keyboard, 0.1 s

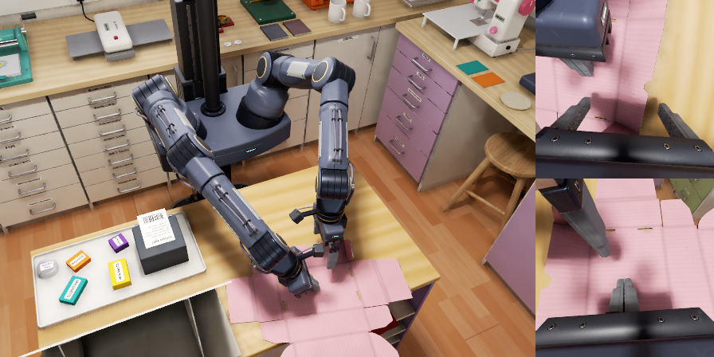R 143 1033 603, 54 83 11, 21 -1 -98, 0. L 171 987 689, 1 100 -7, -21 7 98, 108. Base. Camera 1051, 2 73 69, 100 -2 0

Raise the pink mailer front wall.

R> z5
